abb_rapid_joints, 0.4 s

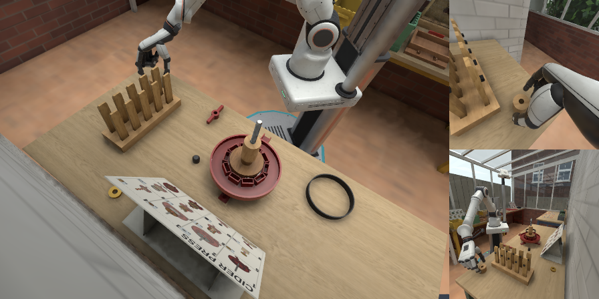R joints 22 37 102 71 31 -81, 716 -108 53, 7 40 -91, 98 -17 0, 47, tips 21 19 176, 21 114 178, 9 62 106, -14 57 94, -31 56 85. Torso joints 480. Base. Camera 635 768 783, -17 -51 -84, -98 20 8
MoveAbsJ [22.4,37.0,102.1,71.1,31.2,-81.5], vmax, fine, tool0;
g_MoveTo 47.4;
Set_thumb [21.2,19.2,176.5];
Set_index [21.4,114.0,177.8];
Set_middle [9.0,61.8,105.6];
Set_ring [-13.8,57.1,93.9];
Set_little [-30.6,55.5,84.8];
Set_torso [479.9];
Set_base [0.0,0.0,0.0];

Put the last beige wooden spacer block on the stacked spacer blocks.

MoveAbsJ [22.4,39.0,102.0,75.3,30.9,-85.9], vmax, fine, tool0;
g_MoveTo 38.0;
Set_thumb [21.3,25.2,176.5];
Set_index [21.4,107.2,177.8];
Set_middle [8.8,61.8,105.0];
Set_ring [-13.8,57.1,93.7];
Set_little [-30.4,55.5,84.9];
